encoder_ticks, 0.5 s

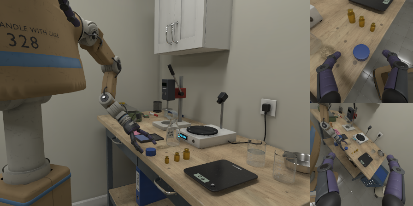R joints 88 35 -37 143 -70 4 -163, 277 -14 525, 21 87 -46, 93 -4 36, 126, tips 0 -74 146, 0 74 147. L joints -16 70 -70 104 45 -11 146, 252 412 39, 76 -13 -64, -17 -98 0, 106, tips 0 62 146, 0 -61 147. Torso joints 720. Camera 558 -469 380, -29 94 -15, 95 30 1
3049,2442,1626,3675,1247,2088,194,126,0,-74,146,0,74,147,1870,2844,1254,3228,2562,1926,3704,106,0,62,146,0,-61,147,720

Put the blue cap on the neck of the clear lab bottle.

3049,2442,1626,3676,1247,2088,195,126,0,-74,146,0,74,147,1897,2798,1265,3163,2522,1937,3717,76,0,49,146,0,-40,147,720
